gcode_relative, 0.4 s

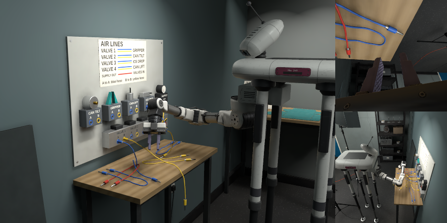R 585 291 1012, -23 44 -87, -88 -47 0, 30. Base. Camera -270 1587 1491, 50 -84 -19, -86 -51 0

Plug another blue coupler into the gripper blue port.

G91 G1 X-12.1 Y20.2 Z-22.3 A-0.2 B0.0 C23.8 S29.6
